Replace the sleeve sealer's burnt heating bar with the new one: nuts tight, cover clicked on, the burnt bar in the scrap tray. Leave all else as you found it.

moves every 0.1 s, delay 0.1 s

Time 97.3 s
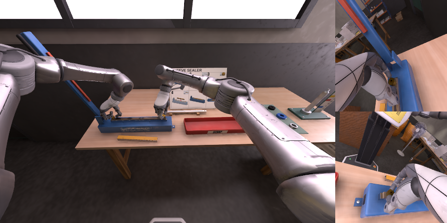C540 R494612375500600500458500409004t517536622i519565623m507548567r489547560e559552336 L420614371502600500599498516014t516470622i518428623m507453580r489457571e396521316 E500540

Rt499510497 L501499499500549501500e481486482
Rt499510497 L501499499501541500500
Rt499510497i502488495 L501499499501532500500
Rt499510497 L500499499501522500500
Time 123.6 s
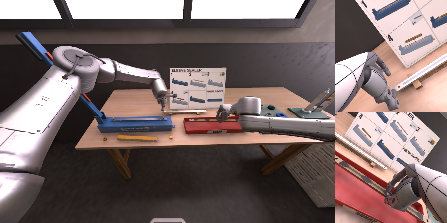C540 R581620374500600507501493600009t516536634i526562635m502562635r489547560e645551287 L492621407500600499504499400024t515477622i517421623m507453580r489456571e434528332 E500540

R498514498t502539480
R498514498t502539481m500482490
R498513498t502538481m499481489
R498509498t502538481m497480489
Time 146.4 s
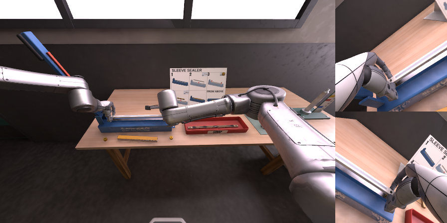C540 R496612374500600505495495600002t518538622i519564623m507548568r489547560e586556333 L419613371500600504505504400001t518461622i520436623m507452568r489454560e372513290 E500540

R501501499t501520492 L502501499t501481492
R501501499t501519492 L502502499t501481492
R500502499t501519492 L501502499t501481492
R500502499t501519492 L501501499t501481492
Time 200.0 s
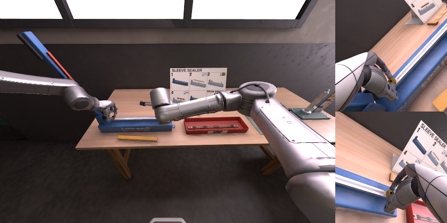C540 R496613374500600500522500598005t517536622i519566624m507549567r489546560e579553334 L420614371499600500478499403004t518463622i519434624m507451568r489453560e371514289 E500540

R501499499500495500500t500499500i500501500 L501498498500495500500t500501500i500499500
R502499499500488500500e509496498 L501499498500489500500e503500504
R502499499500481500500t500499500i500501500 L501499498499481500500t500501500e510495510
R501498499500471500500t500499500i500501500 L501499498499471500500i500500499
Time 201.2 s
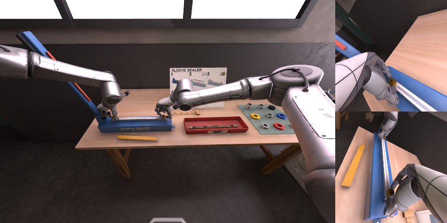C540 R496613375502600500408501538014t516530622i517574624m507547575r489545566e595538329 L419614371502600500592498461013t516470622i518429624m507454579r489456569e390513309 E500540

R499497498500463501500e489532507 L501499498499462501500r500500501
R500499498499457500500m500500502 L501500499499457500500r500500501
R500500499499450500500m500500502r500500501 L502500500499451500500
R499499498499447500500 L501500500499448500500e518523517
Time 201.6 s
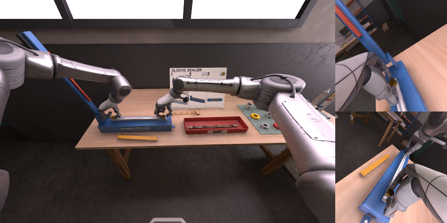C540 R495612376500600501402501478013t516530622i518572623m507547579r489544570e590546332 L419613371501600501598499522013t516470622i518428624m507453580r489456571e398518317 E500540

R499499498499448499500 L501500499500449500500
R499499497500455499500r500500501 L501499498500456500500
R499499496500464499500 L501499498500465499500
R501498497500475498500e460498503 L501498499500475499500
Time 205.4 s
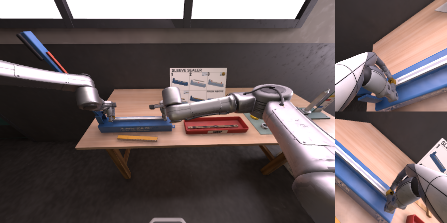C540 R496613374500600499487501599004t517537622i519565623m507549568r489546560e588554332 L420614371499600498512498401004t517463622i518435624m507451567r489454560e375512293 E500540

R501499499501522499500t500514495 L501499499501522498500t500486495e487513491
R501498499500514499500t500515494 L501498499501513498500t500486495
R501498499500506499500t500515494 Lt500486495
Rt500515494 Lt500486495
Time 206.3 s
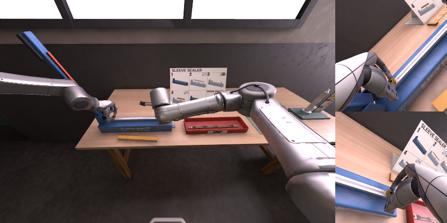C540 R496613374501600500522500598004t517537622i519565623m507549568r489546560e578554334 L420614372500600500478500403004t517463622i518434624m507451567r489454560e370516288 E500540

R501499499500495500500t500499500i500501500 L501498498500494501500t500501500i500499500
R501499499500488500500 L501499498499488501500
R501499499500480500500e517496496 L501499498499480500500t500501500e506497507
R501499500500470501500t500500499i500501500 L501499498500470500500t500501500i500500499
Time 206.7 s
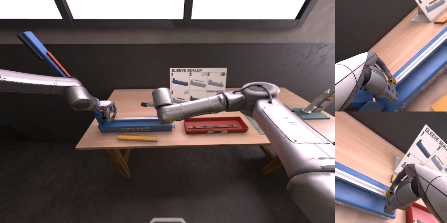C540 R496613374501600500504500600007t517534622i518567623m507549568r489546560e583553334 L420614371501600499495499400007t517465622i518432624m507451567r489454560e371514290 E500540

R501499500500460501500t500497499i500503499 L501499499500461501500t499504500i499498499
R502499500500452501500i499503499e533491489 L502498499500452501500t499505500i499496499m500501504r500501504e529497532
R502500499500448501500t500497500i500502500 L503498499500448501500m500502507r500501506
R502499499500450501500i500501501m500499504r500499504 L502499499500451502500i500498500m500501509r500501507
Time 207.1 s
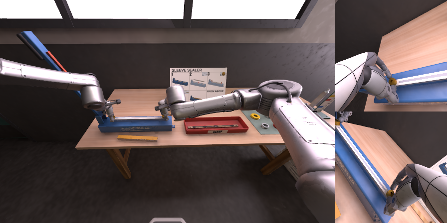C540 R496612375502600500449501586011t517532621i518570622m507549568r489546560e593550331 L419613371502600499550498413012t517468622i518429623m507452569r489454562e377513297 E500540

R501499499499455501500m500498507r500499506e505471497 L501500499499455502500m500501508r500501506
R500497500499459501500m500499509r500499507 L501500498499458502500m500500505r500501505
R500497501500461501500m500499508r500499506 L501500498499460501500m500500503r500501504
R499498500500462501500i500501500m500500505r500499505e489512505 L502500498499462501500i500501500r500501502
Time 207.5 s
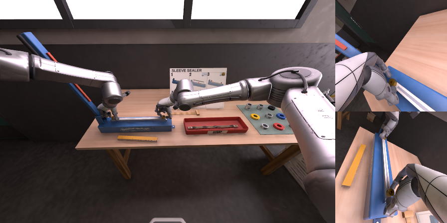C540 R496614376502600501405501530012t516531622i518570623m507547577r489545567e595538330 L419614371501600500595499470012t516470623i518429623m507453579r489456570e391516312 E500540

R499497499499461501500m500500503r500499504 L501500498499460501500
R499499498498454500500 L501500499499455500500e522517519
R499498498499449500500 L501500499500450500500m500500501
R498499496499447500500 L501500499500448500500
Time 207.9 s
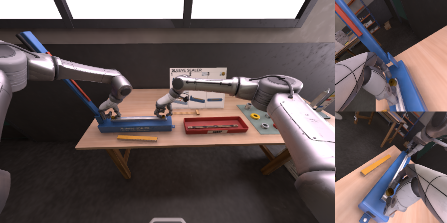C540 R495613376501600502403501474012t516531622i518571623m507547579r489544571e589546332 L419613371501600501597499526012t516470623i518429623m507453579r489457571e397520317 E500540

R498499496499449500500m500500501 L501500499499450499500
R498499496498456499500 L501500499499457499500
R499498497499466499500 L501499499500466499500
R500499497499476499500e462498501 L501499498500477500500
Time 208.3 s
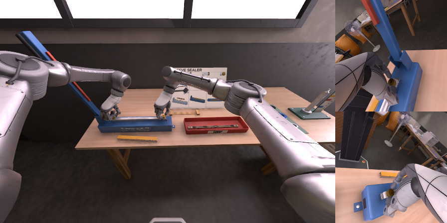C540 R495613375499600501446500416012t516531622i518572623m507547580r489544571e566554335 L420614371500600501554499584012t516470623i518429623m507453580r489457571e401531322 E500540

R501499497500485499500 L502499498500486500500
R501499497500492499500 L502499498500493500500
R501499498
R501499499500500499500
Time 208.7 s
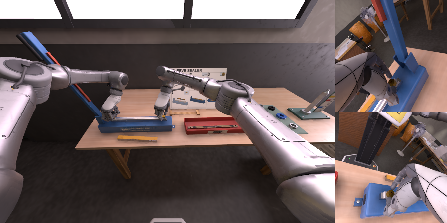C540 R494613375499600500459500409012t516531622i518572623m507547580r489544571e560553336 L420614371500600501542499591012t516470623i518429623m507453580r489457571e401533322 E500540

hold
Rt500501500i500499500 Lt500498500i500501501
Rt501504501i500496501 L501498499500501500500t501494500i500504501
R502499498500501500500 Li500505500
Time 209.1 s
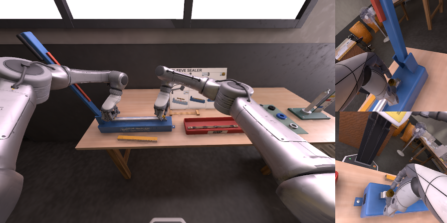C540 R494613375500600500458500409011t517532622i518571623m507547580r489544571e560553336 L420614371500600500542499591010t517468623i518430624m507453580r489457571e401533322 E500540

R502498498500502500500t501504500i500495500 L502499499500502500500t501494500i501506500
R502498498500503500500t501505500i501494500 L501499498500503500500t500500499i501506499
Rt501505500i500499500 L501498498t500498499i500501499
R501499499500502500500t500504499i500496498m500500499 L501498499500502500500t501492497i501506496m500500498r500500499
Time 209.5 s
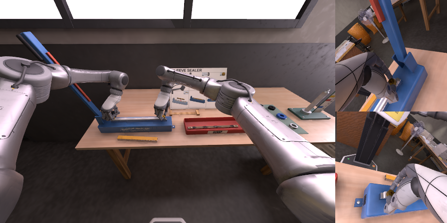C540 R495613375500600500455500410005t517535623i518567625m507547580r489544571e561553336 L420614371501600500545500589007t517467623i518434624m507453580r489457571e401532322 E500540

R501500499500504500500t501509497i502490495m500500497r500500497 L501499499500503500500t502485495i502511494m500500496r500500497
R501500498500506500500t501514494i503484492m500500496 L501499498501506500500t502482494i503515493
R501499498501511500500t501515494i503484492r500500497 L501498498501512500500t502483494m500500496r500500497
R501499499501518500500t501516494i502484492m500500497r500500497 L501498498500519500500t501484495m500500497r500500497
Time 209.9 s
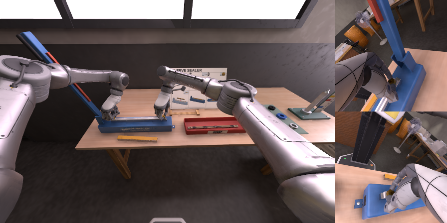C540 R495613375501600500447501415003t517537622i519566623m507547577r489544568e564554335 L420614371501600501554499584004t517464622i519435623m507453576r489457568e401531322 E500540

R502498499500528501500t501516495m500500497r500500497e531501497 L501498498500527500500t501484495m500500497r500500497
R502498499500537501500t501515494i503485493m500500497r500500497 L500498498500536500500t501485494m500500497r500500497e503483497
R502498499501545501500t501515494m500500497r500501497e548491492 L500498498500544501500t501485494m500500497r500499497
R502498499501550501500t501515494m500500497r500501497 L500498498501549501500t501485494m500500497r500499497
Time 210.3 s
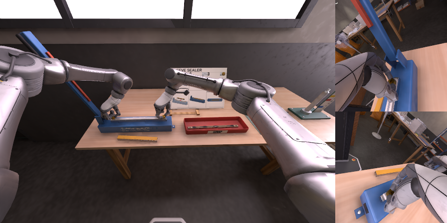C540 R495612375501600501412502453003t517537622i519566623m507547573r489544565e581550334 L420613371501600500589499546003t517464622i519435623m507453572r489456564e400523320 E500540

R502498499501548501500t501515495m500500497r500501497 L500498498501547500500t501485494m500500497r500499497
R502498499501543501500t501515495m500500497r500501497e525469491 L500498498500543500500t501485495m500499497
R502499499501541501500t501515495m500501497 L500498499500540500500t501485495r500499498
R502499499501538502500t501515495r500501499 L500498499501538500500t501485495
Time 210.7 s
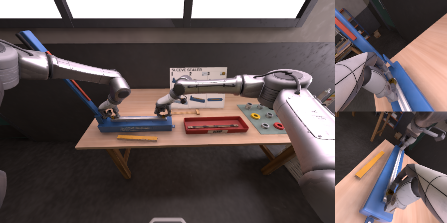C540 R496613375502600500402502518003t517537622i519566623m507547569r489546561e593538330 L420614371501600499598499481004t517464622i519435623m507452569r489455561e394517314 E500540

R501499498501536502500t501515494e513513496 L500498499501536500500t501485494m500499499r500498499
R501499498501537501500t501515494m500501499e513543498 L500498499500536500500t501485494
R502499499501544501500t501515494 L500498499500543499500t502485494
R501499499501551500500t501515495 L500498499500550499500t501485495
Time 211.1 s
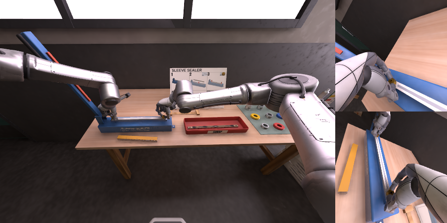C540 R496613374501600499428501569004t517537622i519566624m507548568r489546561e597549329 L419614371500600498571499430004t517463622i519435623m507451568r489453560e384514304 E500540

R500498498501552500500t501515495 L499498499501551499500t501485495
R501499499502549500500t501515494 L500498499501548499500t501485495e474503471
R501499499501542499500t501515494 L501498499501541498500t501485495
R501498499501536499500t501515494 L501499499500535498500t501486495
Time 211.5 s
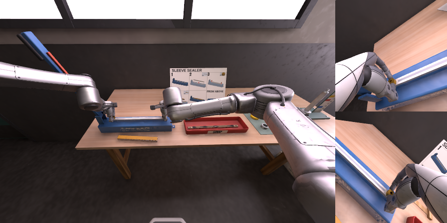C540 R496613374499600499491500600004t517537622i519566623m507549568r489546561e587555333 L420613371499600499508499400004t517463622i519434624m507451568r489453560e373514292 E500540

R501498499501528499500t501515494e473496507 L501499499500527499500t501486494
R502499499500520499500t501515494 L501498499501519499500t501486495
R502498499500511498500t501515494 L501498499501510498500t501486495
Rt501514495i502487494r500501499
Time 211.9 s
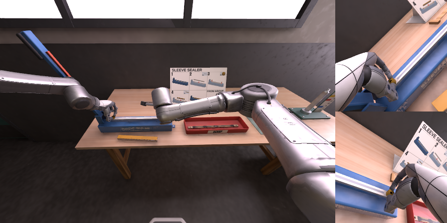C540 R496612374500600500521500598004t517537622i519565623m507549568r489546561e580555334 L420613371499600499478499402004t518463622i519434624m507451568r489453560e370515289 E500540

Rt501509497i501491496 L501499499500500499500
R502498500500500500500t501507498i501493498
Rt501508497i501492497
R501499499t501508498i501493498 Lt502489496i502512494
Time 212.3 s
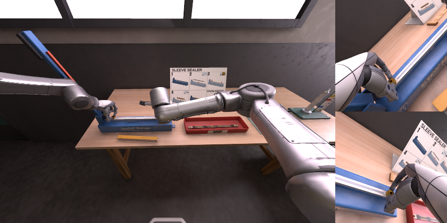C540 R496612374501600500522500598005t517536622i519565624m507549568r489547560e578554335 L420613372500600499477499403004t517463622i519434624m507451568r489453560e369516288 E500540

R501499499500498500500t500503499i500497499 L501498499500498500500t500496499i500505498
R501499499500495500500t500500499i500500499 L501498499500495500500t500501500i500500501e505496506
R502499499500489500500t500499500i500501500 L501499498500489500500i500499500e508493508
R502499499500482500500 L501500498499482500500
R501499499500472501500t500499500i500501500 L502499498499472501500t500500499i500499499
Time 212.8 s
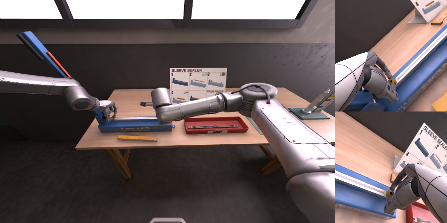C540 R496613374501600500510500599007t517534622i519567624m507549568r489547560e582554334 L420614371501600499489499401007t517465623i519432624m507451568r489453560e372514290 E500540

R501499500500463501500t500498500i500503500e530494492 L502499498500463501500t500502500i500498500e510498513
R501499500500454501500t499495500i499505499 L501498499500454501500t499506499i499496499m500501503r500501503e526498529
R501499499499447501500 L501499499500447502500t499506500i499495499m500502507r500502506
R502498499499448501500i500502500m500499504r500498503 L503498500500449502500t499504500i499498500m500501509r500503507
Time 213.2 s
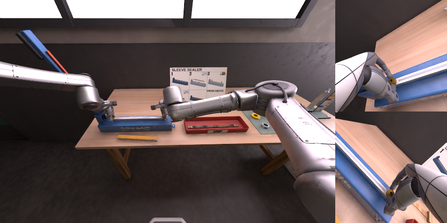C540 R496613375502600500453501588012t516531622i518571624m507549568r489547560e595549330 L419613371502600499547498412011t517468622i518429624m507452569r489454562e380512300 E500540

R501499499500453501500t500499500m500499506r500498505e508472496 L503500499499454502500t500501500m500501508r500502507
R500498499500457501500t500501500i500499500m500500506r500499506 L501499498499457501500i500502500m499500505r500501505
R500497501499460501500m500500507r500499506 L501499497499459501500i500501500m499500503e529508526
R499497499499462501500m500499505r500499505e489509505 L501499497499461501500r500500502
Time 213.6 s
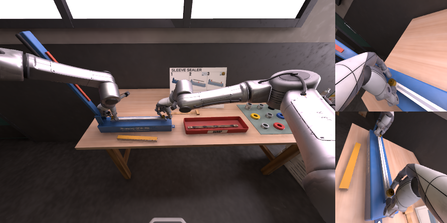C540 R496613375502600501408502538015t516530622i517574624m507548574r489545565e595538329 L419613371502600500592498461013t516470622i518428624m507454578r489456570e391515311 E500540

R498497497500461501500 L502499498499461501500
R500499497500455500500m499500502r500499502 L502500499499455500500m500500501
R499498498499449500500m499500502r500499502 L501500499499450500500
R498499498498447500500 L501500500499448500500
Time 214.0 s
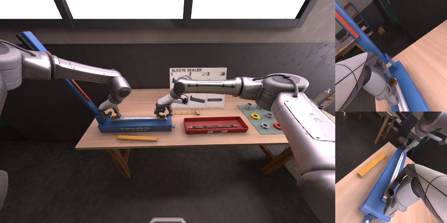C540 R495613376501600502403501476013t516530622i518571624m507547578r489544569e586550333 L419613371501600501597499524013t516470622i518428624m506453580r489456571e399522319 E500540

R499499498499449499500 L501500499499449500500
R500500497499456499500r500500501 L501500498500457499500e508520509
R500499497499465498500 L501499498500466499500
R501498497500476498500 L502498498500476499500
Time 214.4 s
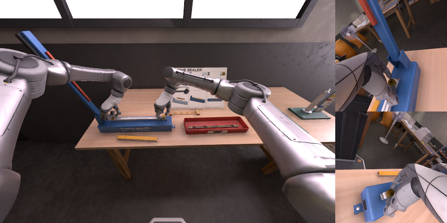C540 R495613375498600500441499420012t516530622i518571624m506547579r489543571e566554335 L420614370500600501560499580013t516470622i518428624m506454580r489456571e402529322 E500540

R501498498500484498500 L501499499500484500500
R502500499500492498500 L501499500500492500500
R501500499500497499500
hold
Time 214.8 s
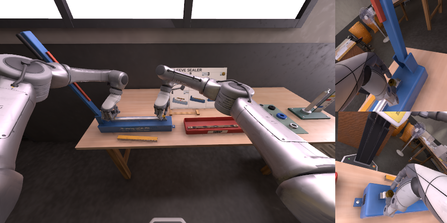C540 R495613375500600500458500409012t516530622i518571624m506547579r489543571e560554336 L420614371500600500542499591013t516470622i518428624m506454580r489456571e402532322 E500540

hold
R502499498501501499500t500502500i500499500 L501498498500501500500t500499500i500502500
R501499498501502500500t501505500i501495500 Lt501496500i501505500
R501499498500502500500t501505500e498498499 L501499498500502500500
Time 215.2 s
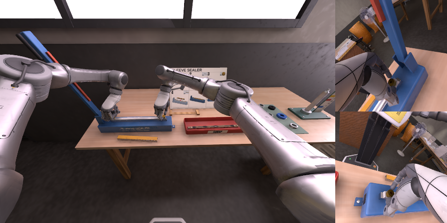C540 R494613375500600501458501409012t516531622i518571624m506547579r489543571e560554336 L420614371501600500543499590013t516470622i518429624m506454580r489456571e402531322 E500540

R502499498500502500500t501506500i500495500 Lt501496501i501505500
R502499499500502500500t500501500i500495500 L501499499500502500500t500499500i500505500
R501500499500503500500t500504498i500496498 L501499499500503500500t500501500i500505500
R501499498500504500500t501509496i502490495m500500498r500500497 L501498499501504500500t500498499i499501499
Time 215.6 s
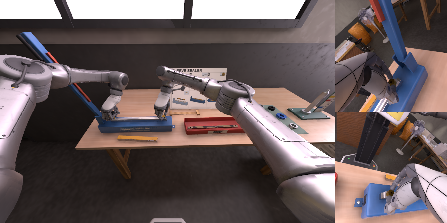C540 R495613375500600500455500411006t517535623i518567625m506547579r489543571e561554336 L420614371501600500545500589007t517467622i519434624m506454580r489456571e402531322 E500540

R501499498500505500500t502515494i503486492m501500496 L501499499501505500500t501492498i501506497m500499499r500500499
R501499499500511501500t501516495i503485493r500500497 L502499499500511500500t501486496i502511494m500500497r500500497
R502499499500519501500t501515495m500500497r500500497 L501498498500519501500t501484495i503515492m500500496
R502498499501528500500t501515495m500500497r500500497e530499498 L501498498500528501500t501485495i503515492r500500497
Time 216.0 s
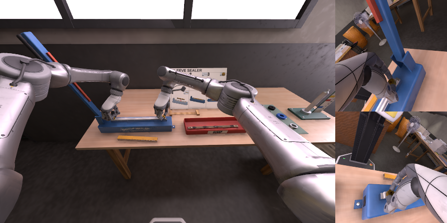C540 R495613375500600500443500418003t517537622i519565623m507547576r489543568e567554335 L420614371501600500557499582004t517464622i519435624m507453578r489456569e402529322 E500540

R502498499501536500500t501514495m500500497r500500497 L501498498500536500500t501485495m500500497r500500497
R503498499501545501500t501514495m500500497r500500497e547493492 L500497498500544500500t501486495i503515493m500500497r500500497
R503498499501550501500t501514495m500500497r500501497 L500498498500549500500t501485495m500500497r500500497
R502499498501548502500t501514495m500500497r500501497e538480489 L500498498501547500500t501485495m500500497r500499497
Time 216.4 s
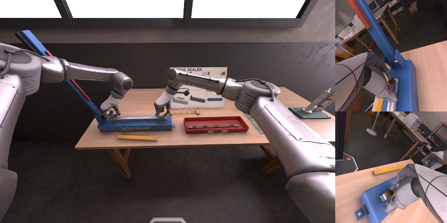C540 R495614375502600501407502462003t518537622i520566623m507547572r489543564e586550332 L420615371501600500593499537004t517464622i520436623m507453574r489456566e399522318 E500540

R502499499501543502500t501514495m500500497e525468491 L500498498501543500500t501485495m500500497r500499497
R502499499501541501500t501514495m500501498r500501498 L500498499500540500500t501485495m500500497r500499497
R502499499501538501500t501514495m500501498e511482494 L500498499500538500500t501485495m500500497e485488486
R501499498500536501500t501514495m500502499r500501499e514516496 L500498499501536500500t501486495m500499498r500499498
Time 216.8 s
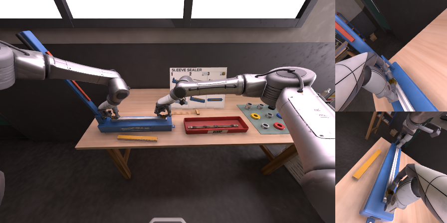C540 R496613376502600500402502519003t517537622i520566623m507547569r489544562e593538330 L419613371501600499598499481004t517464622i521436624m507453571r489455563e394516313 E500540

R501499498501537501500t501514495m500501499r500502499e513545498 L501498499501537500500t501485495m500499498
R501499498501544501500t501514495 L501498499500543500500t501485495m500498499r500499499
R501499498501551501500t501514495 L500498499500550499500t501486495r500499499e468497471
R501499499502552500500t501514495 L500498498501551499500t501486495
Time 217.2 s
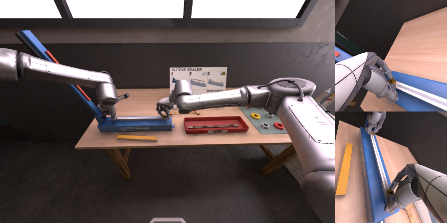C540 R496612375501600499435501576004t518537622i520566623m507549568r489547560e596551329 L419613371500600498564499423004t517464622i520435624m507452568r489454561e381512301 E500540

R500499499502549499500t501514495 L501498498501548499500t501486495
R501499499501542499500t501514494 L501499498500541499500t501486495
R501499499501535499500t501515494 L501499499500534498500t501487495
R501499499501527499500t501515495e473499507 L501498499501527498500e491504490
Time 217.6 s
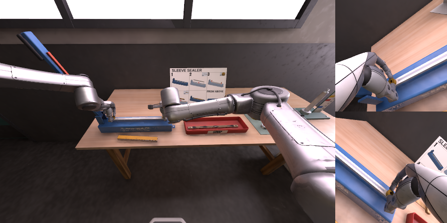C540 R496613374500600500497500600004t517536622i520565623m507549568r489547560e584558333 L420614371499600498502498400004t517463622i520435624m507451568r489454560e372514291 E500540

R501498499500520499500t501515495 L501498499501519498500
R502498499500511499500t501515495 L502498499500510499500
R501499499500504499500t501515495 L501499499500503499500
Rt501515495
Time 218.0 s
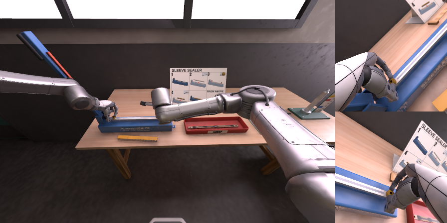C540 R496613374500600500522500598004t517536622i520565623m507549568r489547560e579557334 L420614372499600499477499403004t517463622i520435624m507451568r489454560e370515289 E500540

Rt502515495
Rt502515494
Rt502515494
R501499499500499500500t501509497i501493497 L501498498500499500500t501493498i500509496
R501499499500497500500t500501500i500499500 L501498498500497500500t500499500i500501500
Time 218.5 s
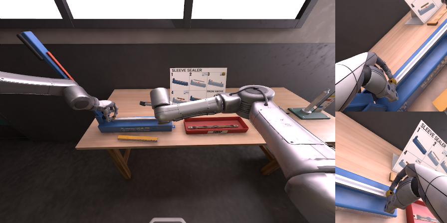C540 R496613374501600500522500598004t517536622i520565623m507549568r489547560e579557334 L420614372500600499478499403004t517463622i520435624m507451568r489454560e370515289 E500540

R501499499500493500500t500499500i500501500 L501499498500493500500t500501500i500499500
R501499500500486500500e511495498 L501499498500486500500
R502499500500477500500t500499500 L502499498500477500500t500501499i500500499
R502499499500467500500i500501500 L502499498500467501500t500501500i500500499
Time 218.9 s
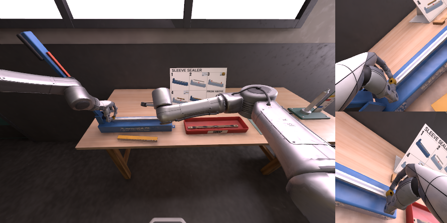C540 R496613374501600500506500600007t517534622i520567623m507549568r489547560e584555333 L420614371501600499493499400007t517465622i520432625m507451568r489454560e372513291 E500540

R502499499500458501500t500496500i500504500 L502498499500458501500t499505500i500497500
R502500499499450501500i499505500e533490489 L502498499500450501500i499496499m500501505r500502505e532497534
R501499499499448501500i499503500m500500501r500499501 L501499499500447502500i498496499m500501506
R501498500500451501500m500499506r500498505 L502498499500451502500i498499499m500500506r500501507
